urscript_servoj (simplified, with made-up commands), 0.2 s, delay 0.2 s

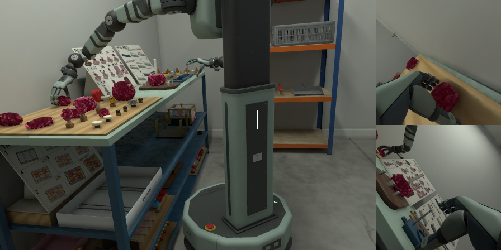R joints 54 19 79 17 -50 -54 -83, 640 -137 862, 45 64 -62, 24 58 77, 81, tips 13 -10 103, 18 89 104, 3 89 105, -11 90 102. L joints 84 37 3 37 45 -33 66, 420 668 814, 12 10 -99, 65 -76 0, 80, tips 12 9 104, 18 -83 105, 3 -84 105, -11 -84 102. Torso joints 764. Base. Camera -986 681 1026, 87 -40 -28, -44 -90 -7
right: servoj([0.9403, 0.3365, 1.3803, 0.3003, -0.8775, -0.9410, -1.4406])
right: rq_move(0)
right: set_thumb([0.013, -0.010, 0.103])
right: set_index([0.018, 0.089, 0.104])
right: set_middle([0.003, 0.089, 0.105])
right: set_ring([-0.011, 0.090, 0.102])
left: servoj([1.4736, 0.6464, 0.0452, 0.6382, 0.7876, -0.5765, 1.1475])
left: rq_move(2)
left: set_thumb([0.012, 0.009, 0.104])
left: set_index([0.018, -0.083, 0.105])
left: set_middle([0.003, -0.084, 0.105])
left: set_ring([-0.011, -0.084, 0.102])
set_torso([0.764])
set_base([0.000, 0.000, 0.0000])

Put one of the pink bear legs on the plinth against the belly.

left: servoj([1.4616, 0.6441, 0.0454, 0.6265, 0.7827, -0.5829, 1.1519])
left: rq_move(19)
left: set_thumb([0.012, 0.004, 0.105])
left: set_index([0.018, -0.082, 0.105])
left: set_middle([0.003, -0.083, 0.105])
left: set_ring([-0.011, -0.083, 0.102])
set_base([0.000, 0.000, -0.0001])
